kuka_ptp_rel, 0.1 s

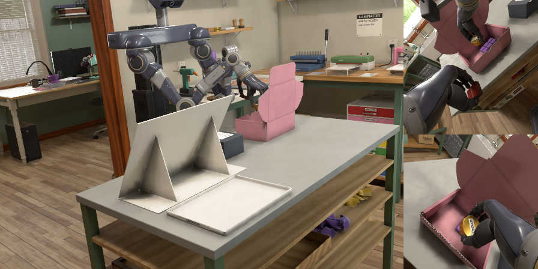R joints -24 46 -15 83 -3 -94 22, 540 65 978, -1 0 -100, 97 24 -1, 50, tips 15 14 125, 22 77 126, 4 79 125, -13 73 121, -27 75 109. L joints 55 25 -51 138 29 -112 9, 366 197 990, 0 0 -100, -98 21 0, 31, tips 16 -23 124, 22 -71 126, 4 -68 125, -12 -65 121, -27 -65 110. Torso joints 590. Base. Camera 1590 -1508 1385, -65 71 -27, 75 65 -9

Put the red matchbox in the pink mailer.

R: PTP_REL {A1 -0.92, A2 0.46, A3 -0.27, A4 -3.62, A5 -0.32, A6 2.92, A7 1.20}
R: GRIP(35.1)
L: GRIP(16.5)
